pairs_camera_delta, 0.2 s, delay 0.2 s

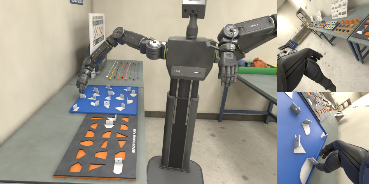R -387 -8 1439, -29 90 33, -6 33 -94, 20, tips 13 23 104, 20 56 105, 5 56 105, -8 34 56, -18 33 50. L 347 -49 869, -4 93 35, 18 -34 92, 81, tips 13 10 103, 18 -89 104, 3 -90 105, -11 -90 102, -24 -88 86. Base. Camera 571, 4 -94 -35

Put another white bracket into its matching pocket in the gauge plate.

R: position x=+0 y=+9 z=+4 rotation rx=+0.4 ry=-0.2 rz=-0.1 grip=-6 thumb thumb_x=+0 thumb_y=+4 thumb_z=+0 index index_x=+0 index_y=-4 index_z=+0 middle middle_x=+0 middle_y=-4 middle_z=+0 ring ring_x=+0 ring_y=+0 ring_z=+0 little little_x=+1 little_y=+1 little_z=+0 | L: position x=+1 y=+0 z=+0 rotation rx=+0.0 ry=+0.0 rz=+0.0 | base forward=+0 left=+0 turn_left=+0.0
